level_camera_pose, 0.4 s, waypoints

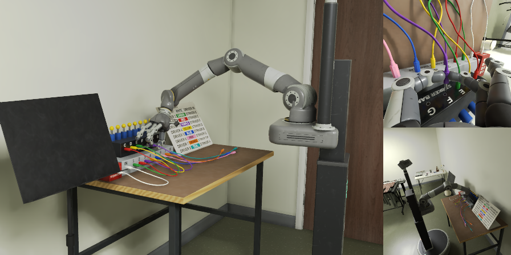R -189 437 2140, -29 81 -50, -41 -58 -70, 5, tips 0 -16 157, 30 95 176, 0 12 159, -30 94 176. Base. Camera 545, 0 16 99, 100 -1 0
R453609785471581450459442430005t500500500i500500500m500500500r500500500 B500500500

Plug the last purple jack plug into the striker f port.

R451609786470581450459442430000t500516491m500475484
